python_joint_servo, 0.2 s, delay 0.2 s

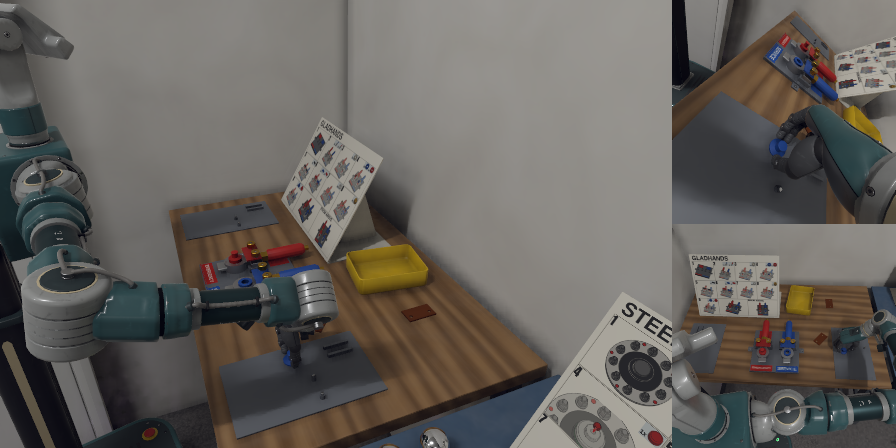R joints 97 97 -109 87 127 -78 -93, 354 -478 909, 0 0 -100, 25 97 0, 26, tips 15 26 124, 24 67 125, 6 67 125, -10 41 66, -22 39 59. Torso joints 680. Base. Camera 51 -1087 1530, 49 74 -46, 83 -56 -1
arm.servo_j([1.697, 1.700, -1.897, 1.524, 2.219, -1.363, -1.629])
arm.gripper.move(0.026)
arm.move_thumb(0.015, 0.026, 0.124)
arm.move_index(0.024, 0.067, 0.125)
arm.move_middle(0.006, 0.067, 0.125)
arm.move_ring(-0.010, 0.041, 0.066)
arm.move_little(-0.022, 0.039, 0.059)
torso.move(0.680)
base.move(0.000, 0.000, 0.000)

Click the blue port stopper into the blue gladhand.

arm.gripper.move(0.017)
arm.move_thumb(0.015, 0.030, 0.124)
arm.move_index(0.024, 0.063, 0.125)
arm.move_middle(0.006, 0.062, 0.125)
arm.move_ring(-0.010, 0.041, 0.067)
arm.move_little(-0.021, 0.039, 0.059)
